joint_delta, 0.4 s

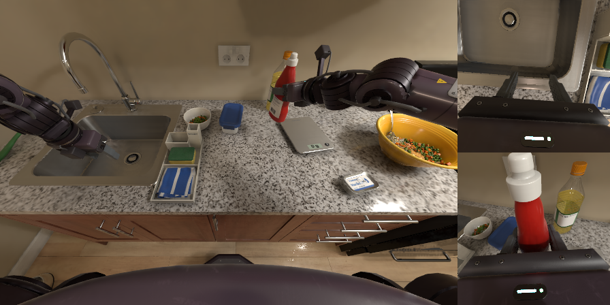R joints 125 64 -119 115 -29 -17 -64, 639 -187 229, 85 32 -42, 35 -94 0, 50. L joints 155 81 -143 113 -84 5 -62, 447 410 102, 26 0 -97, 0 -100 0, 60. Torso joints 699. Base. Head 0 50. Camera 133 1 496, 64 0 -77, 0 -100 0

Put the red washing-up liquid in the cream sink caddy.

R480475514496556606437494 L498503498501503496499500 T503 B500500500
